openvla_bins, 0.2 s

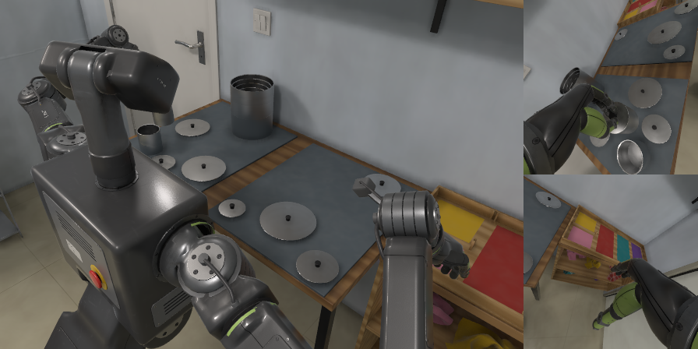R 269 176 688, -2 81 59, 86 -28 42, 96, tips 15 -12 123, 21 106 124, 4 106 125, -13 107 122, -28 104 102. L -335 -244 1300, -1 81 59, -99 5 -9, 7, tips 15 -37 123, 23 -59 124, 5 -59 125, -10 -43 56, -22 -42 51. Base. Camera 1611, 2 -81 -59

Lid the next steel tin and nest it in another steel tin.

128 128 128 128 128 128 255 128 128 128 128 128 128 128 128 128 128 128 128 128 128 128 108 119 140 128 128 128 0 128 128 128 128 128 128 128 128 128 128 128 128 128 128 128 128 128 128
